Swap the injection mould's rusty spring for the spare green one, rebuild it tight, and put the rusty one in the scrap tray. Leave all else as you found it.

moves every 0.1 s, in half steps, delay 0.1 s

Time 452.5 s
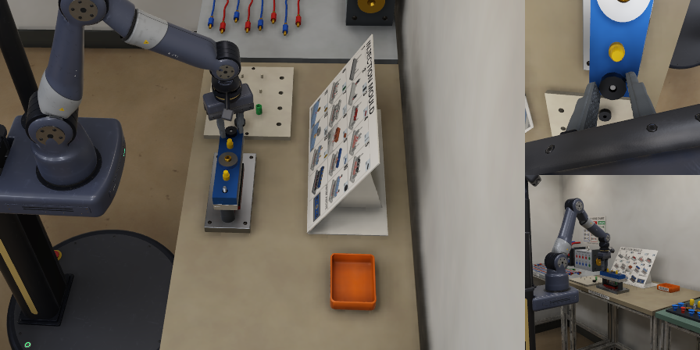C550 R468849578500600500401500487034e402739572

R499500499500612500500
R499498499501610499500
R499498499500612497500
R499498499500610500500
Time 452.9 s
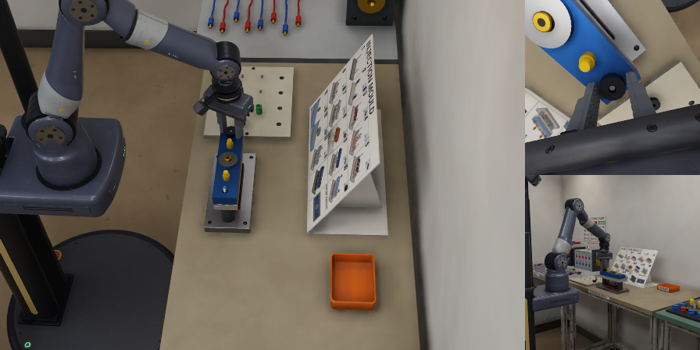C550 R468849578500600501425500566034e401738571

R499500501500610500500
R499500499500610500500
R499498499500610500500
R499498499500610500500
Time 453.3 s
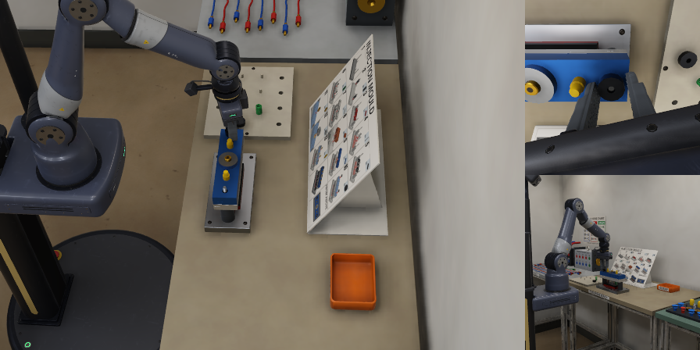C550 R468849578500600500488500599034e402738572

R497500500501610499500
R499500499501610499500
R499498499500610500500
R500498500500610500500
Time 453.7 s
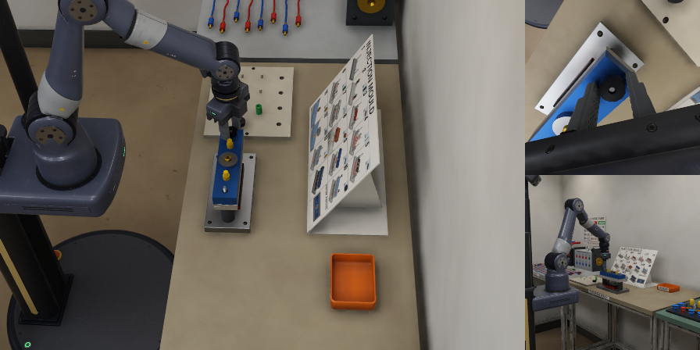C550 R468849578500600501565499576034e401738571

R500500500500610500500
R499500499500610500500
R499500499499612499500
R499498499499610499500
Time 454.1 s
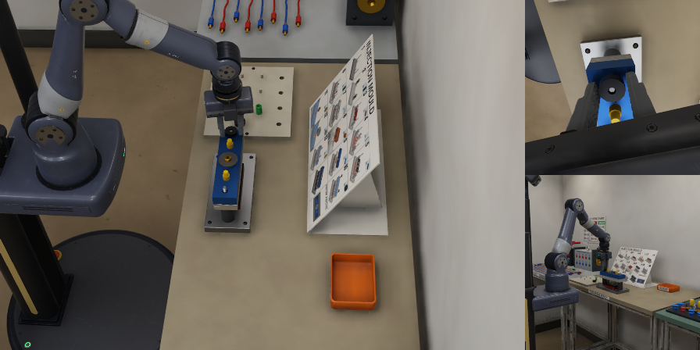C550 R468849578500600500600500502034e402739572

R497498500501610499500
R499498499501606499500
R499500499500574500500
R499500499500528500500
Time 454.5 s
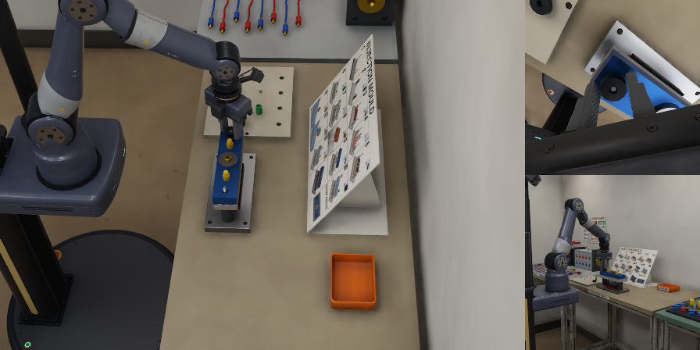C550 R468849578500600501564500423034e402739572

hold
R499498499500500500488
hold
hold
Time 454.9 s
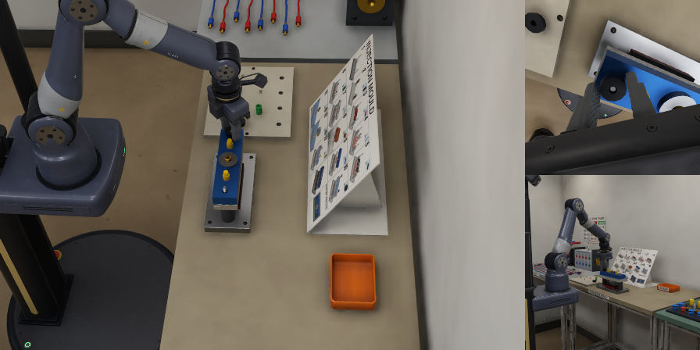C550 R468849578500600501559500419033e402739571

hold
R497500500500496500500
R497500500500462500500
R497500500500418500490
